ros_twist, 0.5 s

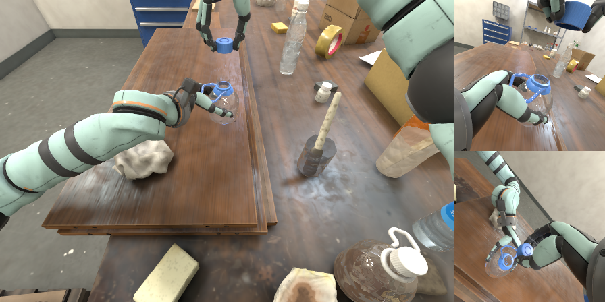R 639 -3 240, 0 0 -100, -5 100 0, 24, tips 13 21 105, 17 57 105, 3 57 105. L 648 0 107, 24 -83 -50, -96 -28 0, 62, tips 13 -3 105, 18 -77 106, 3 -78 105. Camera 276 -1 384, 64 -2 -77, -2 -100 1

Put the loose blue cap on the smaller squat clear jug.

right_twist: {linear: {x: 0.009, y: 0.018, z: -0.111}, angular: {x: 0.01, y: -0.01, z: 0.45}}
right_gripper: {position: 0.009}
right_thumb: {thumb_x: 0.000, thumb_y: 0.000, thumb_z: 0.000}
right_index: {index_x: 0.000, index_y: 0.000, index_z: 0.000}
right_middle: {middle_x: 0.000, middle_y: 0.000, middle_z: 0.000}
left_twist: {linear: {x: -0.007, y: 0.011, z: -0.038}, angular: {x: 0.00, y: 0.00, z: 0.00}}
left_gripper: {position: 0.048}
left_thumb: {thumb_x: 0.000, thumb_y: 0.000, thumb_z: 0.000}
left_index: {index_x: 0.000, index_y: 0.000, index_z: 0.000}
left_middle: {middle_x: 0.000, middle_y: 0.000, middle_z: 0.000}
